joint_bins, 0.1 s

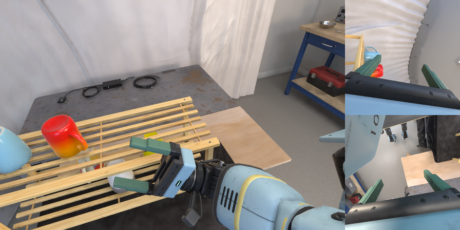R joints 156 5 -77 72 -44 115 -96, 299 13 496, 0 0 -100, 0 100 0, 110. L joints 62 138 -78 129 -20 -89 38, 161 752 392, 18 86 47, -4 -47 88, 110. Torso joints 477. Camera -88 713 702, 75 -18 -64, -29 -95 -7

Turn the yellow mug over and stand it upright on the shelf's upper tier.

128 128 128 128 128 128 128 255 121 123 108 119 102 117 132 255 128
